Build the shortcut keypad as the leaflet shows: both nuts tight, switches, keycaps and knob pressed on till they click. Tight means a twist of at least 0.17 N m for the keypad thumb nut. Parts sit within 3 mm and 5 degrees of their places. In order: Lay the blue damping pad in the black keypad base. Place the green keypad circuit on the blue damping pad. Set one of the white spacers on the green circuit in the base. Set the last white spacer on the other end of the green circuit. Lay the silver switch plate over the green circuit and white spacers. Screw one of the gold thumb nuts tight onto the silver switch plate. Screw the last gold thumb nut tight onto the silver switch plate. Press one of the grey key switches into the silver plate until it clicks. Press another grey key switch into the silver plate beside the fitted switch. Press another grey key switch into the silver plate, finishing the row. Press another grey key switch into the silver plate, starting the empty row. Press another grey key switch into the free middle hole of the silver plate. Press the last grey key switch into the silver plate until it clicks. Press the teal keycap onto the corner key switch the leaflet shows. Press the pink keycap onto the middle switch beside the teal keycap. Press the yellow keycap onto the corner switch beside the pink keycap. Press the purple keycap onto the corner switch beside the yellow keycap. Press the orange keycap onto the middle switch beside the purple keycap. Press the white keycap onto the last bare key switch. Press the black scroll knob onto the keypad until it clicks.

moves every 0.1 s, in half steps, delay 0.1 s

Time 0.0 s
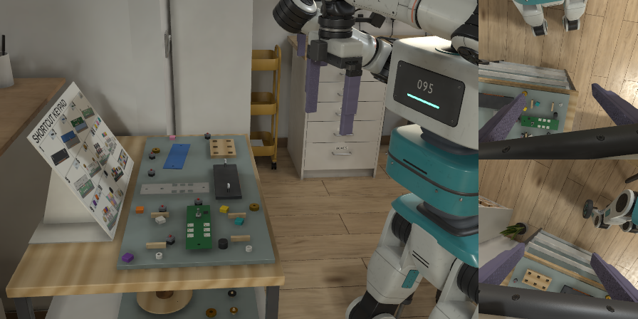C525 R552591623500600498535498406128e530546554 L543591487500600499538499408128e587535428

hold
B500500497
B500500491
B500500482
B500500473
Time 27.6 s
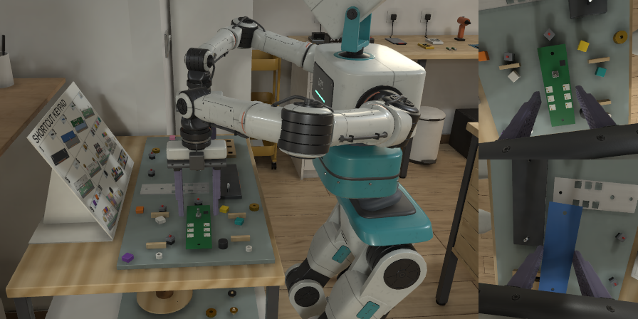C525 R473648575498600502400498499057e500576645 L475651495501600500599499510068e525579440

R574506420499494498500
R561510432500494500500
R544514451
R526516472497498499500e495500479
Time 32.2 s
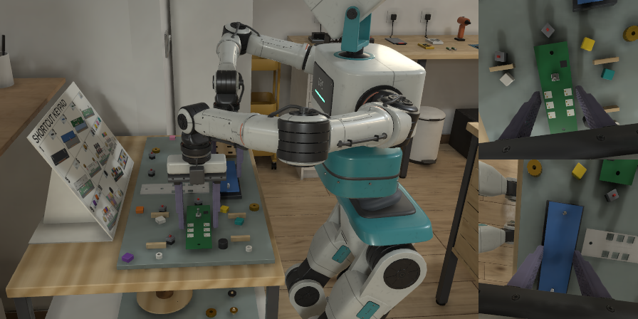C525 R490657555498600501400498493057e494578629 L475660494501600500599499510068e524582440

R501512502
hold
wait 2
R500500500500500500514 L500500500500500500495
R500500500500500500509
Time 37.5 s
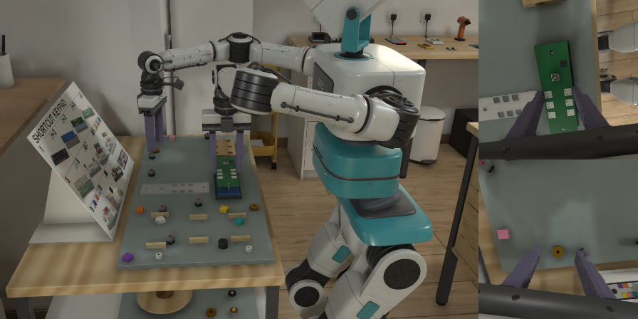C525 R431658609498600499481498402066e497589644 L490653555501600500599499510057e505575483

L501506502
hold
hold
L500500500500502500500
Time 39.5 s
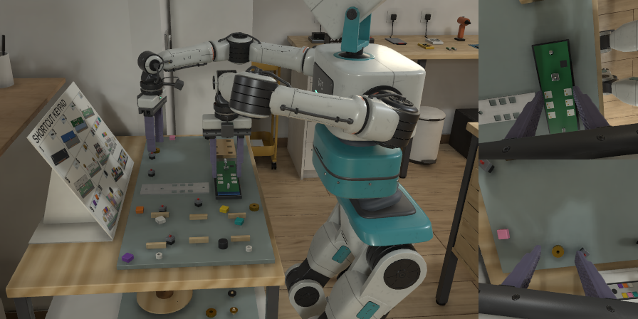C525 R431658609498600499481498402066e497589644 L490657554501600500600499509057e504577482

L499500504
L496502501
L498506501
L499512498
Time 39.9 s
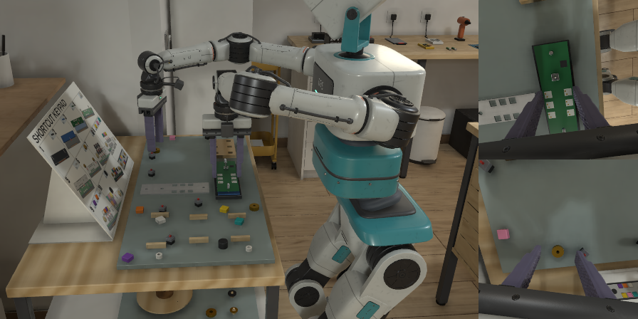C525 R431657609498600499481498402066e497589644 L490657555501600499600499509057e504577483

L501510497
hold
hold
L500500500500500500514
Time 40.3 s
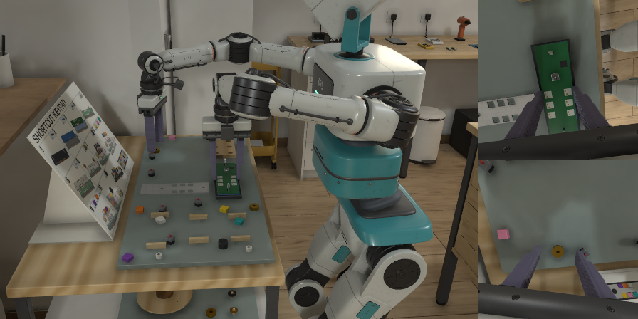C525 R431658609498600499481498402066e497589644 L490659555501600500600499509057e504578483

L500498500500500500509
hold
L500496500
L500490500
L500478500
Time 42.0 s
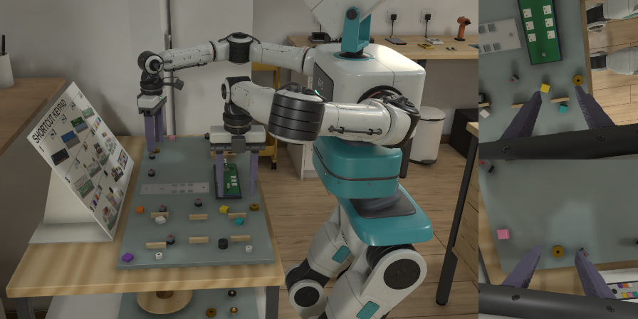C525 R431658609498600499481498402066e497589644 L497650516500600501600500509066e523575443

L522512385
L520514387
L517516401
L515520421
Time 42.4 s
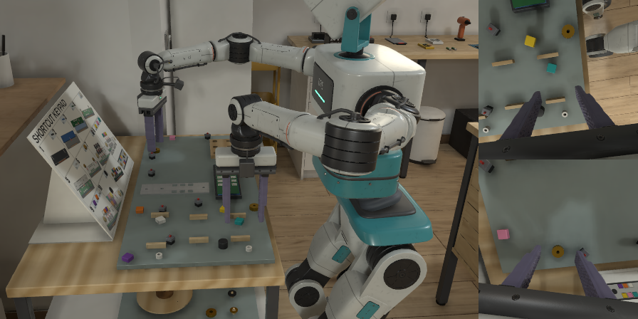C525 R431658609498600499481498402066e497589644 L501653491500600501600500509066e544581426

L510520448
L504518473
L501510491
hold
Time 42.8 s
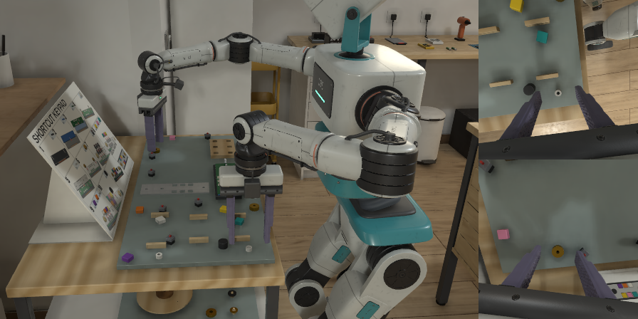C525 R431657609498600499481498402066e497589644 L504657476501600500600499509066e555586420

hold
L499512498500498500495
L499524498
L500524500
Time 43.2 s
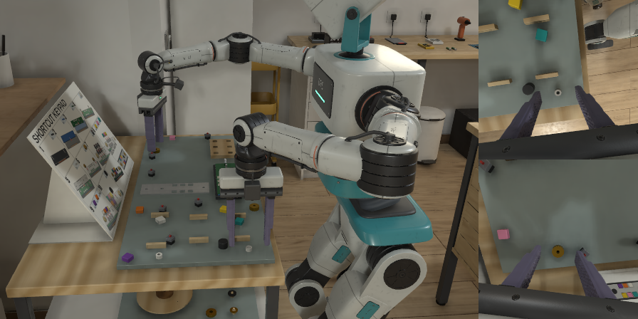C525 R431658609498600499481498402066e497588644 L504659475501600500600499510066e555586420

L498518501
hold
hold
L500502500500500500495
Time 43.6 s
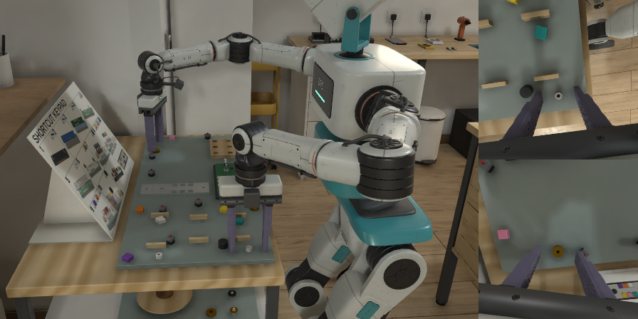C525 R431657609498600499481498402066e497588644 L504663475501600500599499510061e554587420

hold
L500502500500500500495
hold
L500502500500500500495
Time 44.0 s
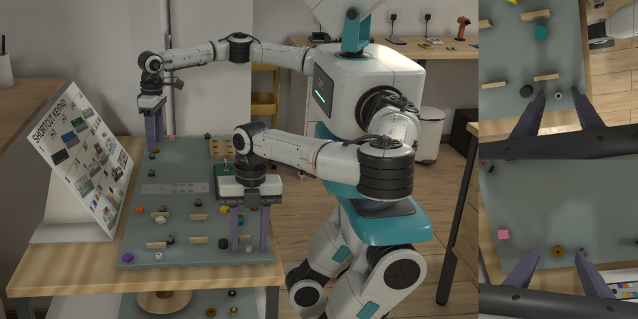C525 R431658609498600499481498402066e497588644 L504663475501600500599499510051e554587420

hold
L500502500500500500495
hold
L500502500500500500495
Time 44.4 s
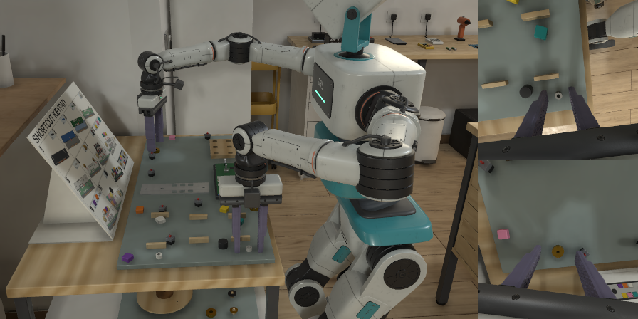C525 R431658609498600499481498402066e497589644 L504663475501600500599499510041e554587420

hold
L502502499500500500495
hold
L500502500500500500495
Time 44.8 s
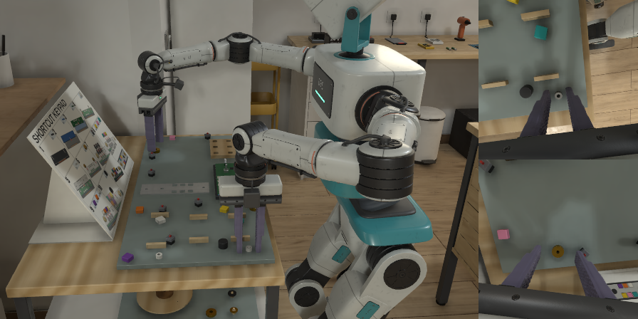C525 R431658609498600499481498402066e497589644 L504663475501600500599499510030e554587420

hold
L500502500500500500495
hold
L500502500500500500495
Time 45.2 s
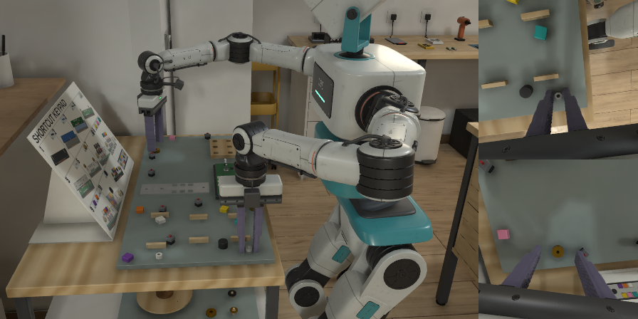C525 R431658609498600499481498402066e497588644 L504663475501600500599499510020e554587420

hold
L500502500500500500495
hold
L500502500500500500496
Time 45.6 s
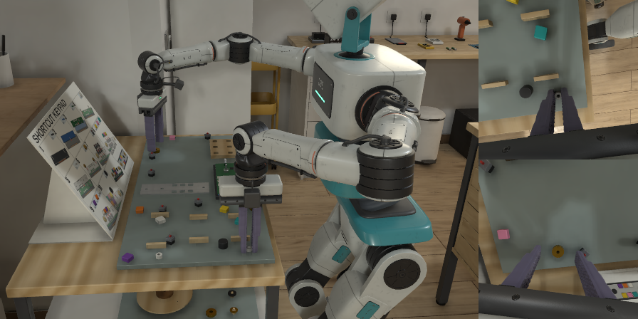C525 R431657609498600499481498402066e497588644 L504663475501600500599499510012e554587420

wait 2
L499498498
L499492498e499490503
L500480500
L500468500
L498468511
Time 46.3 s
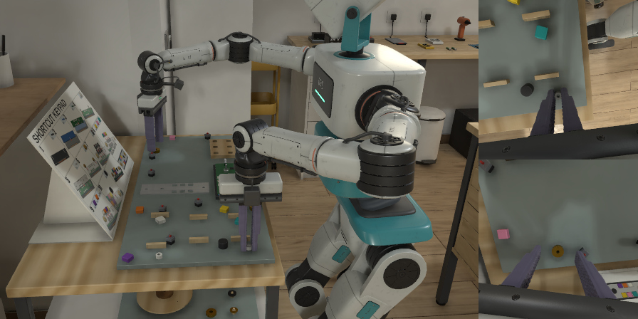C525 R431657609498600499481498402066e497588644 L504661475501600500599500510012e554586420

L491472535
L485478567
L479482598
L475484619e397460569
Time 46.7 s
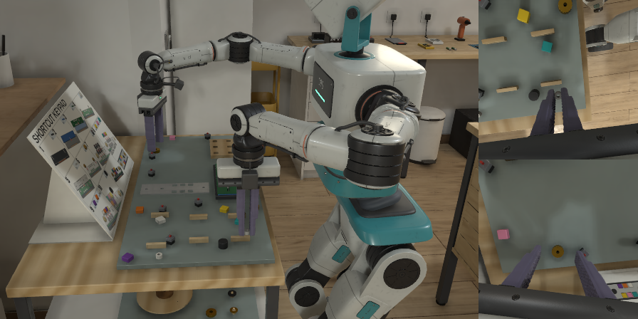C525 R431657609498600499481498402066e497588644 L502654483501600499599499510012e547582424

L474484626
L474486627
L474488627
L474490621
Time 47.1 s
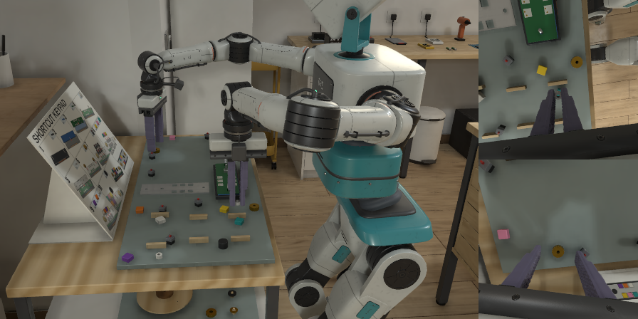C525 R431658609498600499481498402066e497588644 L497651506501600498599499510012e524575442

L478494607e445490591
L481502581e463492572
L487510547
L493510522
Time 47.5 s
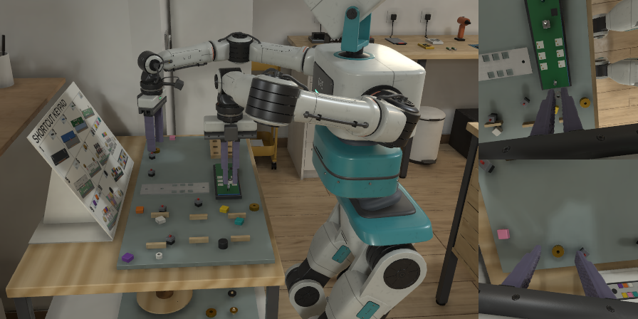C525 R431658609498600499481498402066e497588644 L492650533501600499599499510012e511572462

hold
hold
hold
L499504498500502500500
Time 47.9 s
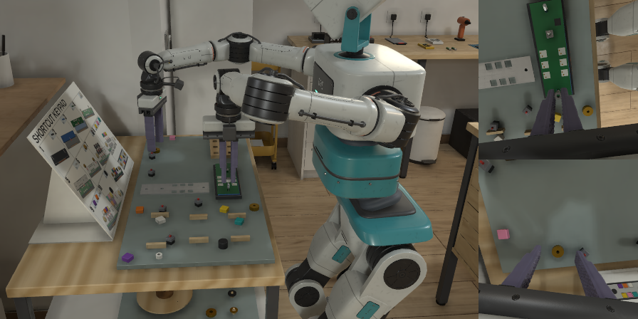C525 R431658609498600499481498402066e497588644 L491651536501600500599499510012e510573464

L499508498
hold
L499504498
hold
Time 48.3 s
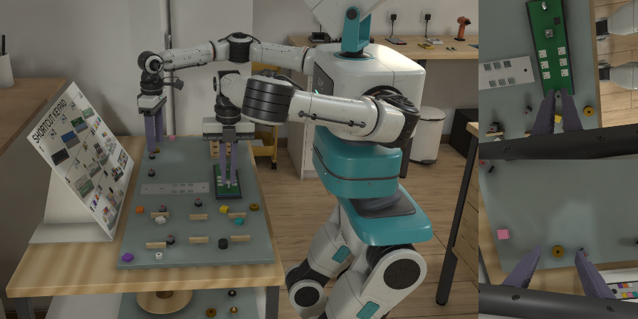C525 R431658609498600499481498402066e497588644 L491652535501600500600499509012e510574464

L503502501
L501502502
L499502503
L498502501
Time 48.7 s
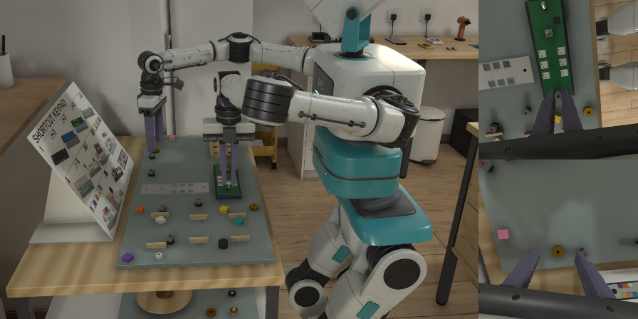C525 R431658609498600499481498402066e497588644 L491653535501600500600499509012e510574464

L497502497
L499502496
L501502496
L501504497
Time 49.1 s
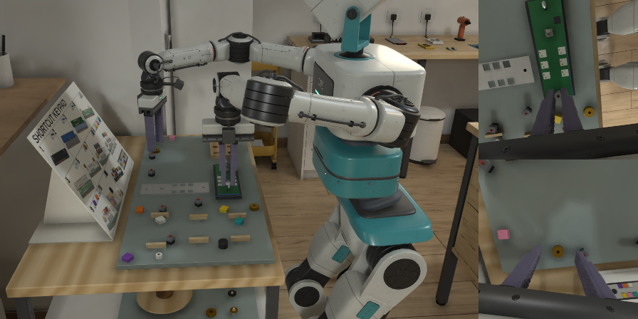C525 R431657609498600499481498402066e497588644 L491653535501600500600499509012e510574464

L500506500
L500506500
hold
hold
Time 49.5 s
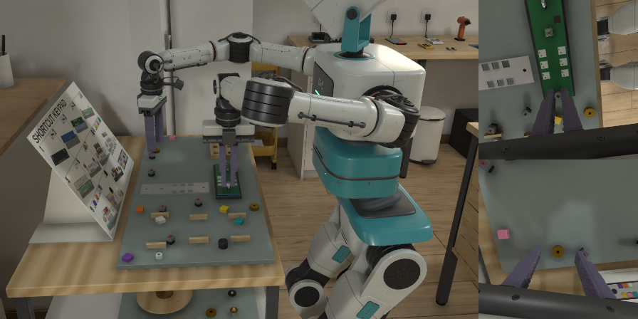C525 R431658609498600499481498402066e497588644 L491654535501600500600499509012e510575464

L500510500
L500518500
L503514501
L503506501
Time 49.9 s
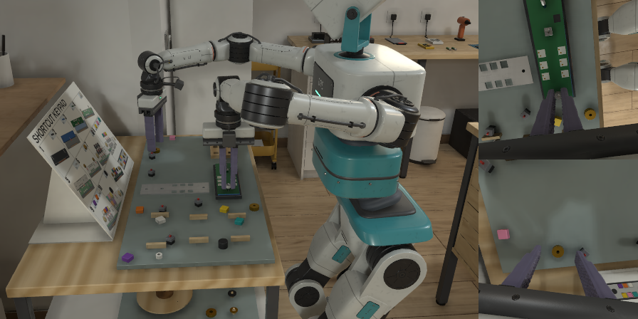C525 R431658609498600499481498402066e497588644 L491656535501600500600499509012e510576464

hold
L501500502
L499498503
L496500501
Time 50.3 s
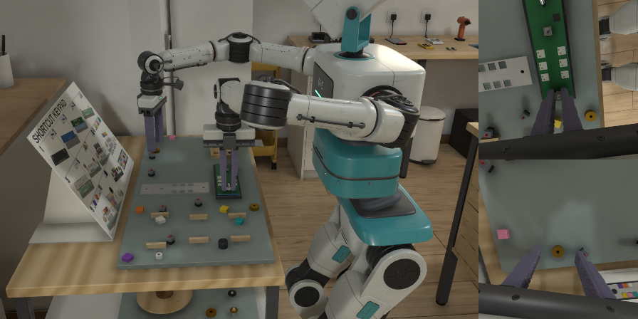C525 R431658609498600499481498402066e497588644 L491657535501600500600499509012e509576465

L497500497
L499500496
L501500497
L504500499
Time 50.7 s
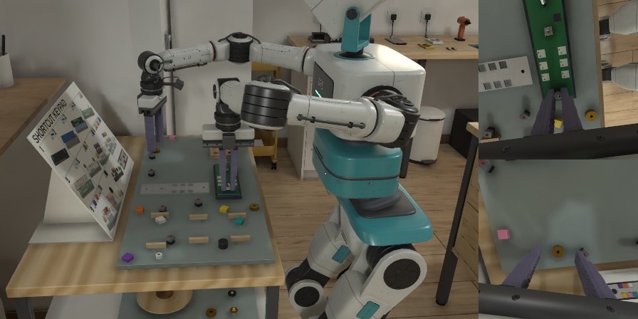C525 R431658609498600499481498402066e497588644 L491657535501600500600499509012e509576464

L504500501
L503500503
L499500504
L497502503
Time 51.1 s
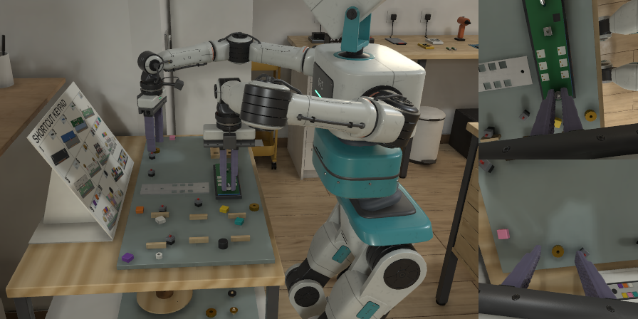C525 R431658609498600499481498402066e497588644 L491657535500600500600500509012e509576465

L498506501
L500510500
hold
L499502498
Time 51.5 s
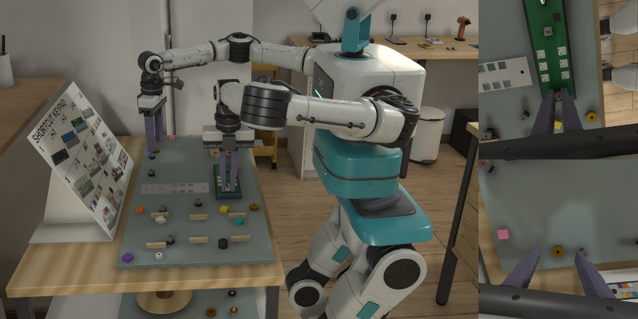C525 R431658609498600499481498402066e497588644 L491658536501600500600499509012e509577465

hold
hold
L500500500500500500514
L500498500500500500511
hold
